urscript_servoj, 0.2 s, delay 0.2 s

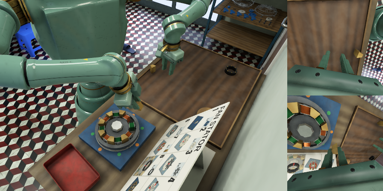R joints 99 18 -99 94 -104 71 4, 472 38 949, 0 37 -93, -78 58 23, 18. L joints 70 69 -74 137 110 -108 21, 337 268 909, 1 -1 -100, -99 -17 0, 34. Torso joints 306. Base. Camera 863 -155 1491, -57 33 -75, 48 88 1
servoj([1.7302, 0.3094, -1.7202, 1.6486, -1.8128, 1.2438, 0.0621]) # right
rq_move(214) # right
servoj([1.2178, 1.2060, -1.2966, 2.3987, 1.9131, -1.8918, 0.3733]) # left
rq_move(177) # left
set_torso([0.306])
set_base([0.000, 0.000, 0.0000])

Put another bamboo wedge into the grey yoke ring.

servoj([1.7850, 0.2625, -1.7581, 1.6383, -1.8753, 1.3450, 0.3644]) # right
rq_move(233) # right
set_base([0.000, 0.000, -0.0003])
